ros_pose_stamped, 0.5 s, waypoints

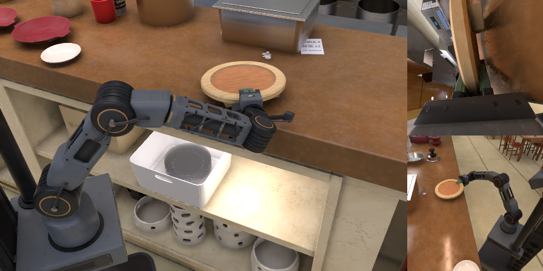R 604 49 1048, 24 96 -11, -3 -11 -99, 17. Camera 243 -810 1705, 20 73 -65, 95 -31 -6
pose: {position: {x: 0.6044, y: 0.0493, z: 1.0477}, orientation: {x: -0.739, y: 0.093, z: -0.080, w: 0.662}}
gripper: {position: 0.0170}

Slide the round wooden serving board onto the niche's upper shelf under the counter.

pose: {position: {x: 0.4801, y: -0.0886, z: 1.0671}, orientation: {x: -0.674, y: 0.200, z: -0.198, w: 0.683}}
gripper: {position: 0.0001}
